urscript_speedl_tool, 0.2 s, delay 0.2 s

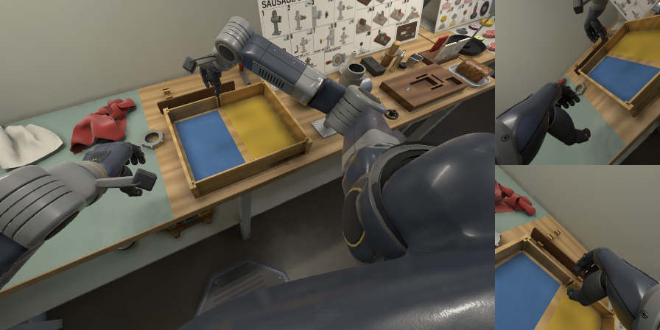R -110 437 559, -4 100 7, -55 -8 83, 35, tips 15 22 124, 21 72 125, 4 72 125, -13 72 122, -27 75 109. L -242 405 224, -3 99 14, 17 14 -97, 60, tips 15 -9 124, 21 -84 125, 4 -84 125, -12 -85 121, -28 -87 109. Base. Head -25 58. Camera 1426, 0 85 53, 100 0 0

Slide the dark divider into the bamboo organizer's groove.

speedl(in_tool([0.041, 0.128, 0.070, 0.00, 0.00, 0.00]), a=5) # right
rq_move(162) # right
set_thumb([0.000, 0.000, 0.000]) # right
set_index([0.000, 0.000, 0.000]) # right
set_middle([0.000, 0.000, 0.000]) # right
set_ring([0.000, 0.000, 0.000]) # right
set_little([0.000, 0.000, 0.000]) # right
speedl(in_tool([-0.002, 0.001, 0.000, 0.00, 0.00, 0.00]), a=5) # left
rq_move(96) # left
set_thumb([0.000, 0.000, 0.000]) # left
set_index([0.000, 0.000, 0.000]) # left
set_middle([0.000, 0.000, 0.000]) # left
set_ring([0.000, 0.000, 0.000]) # left
set_little([0.000, 0.000, 0.000]) # left
set_base([0.000, 0.000, 0.00])
set_head([0.00, 0.00])
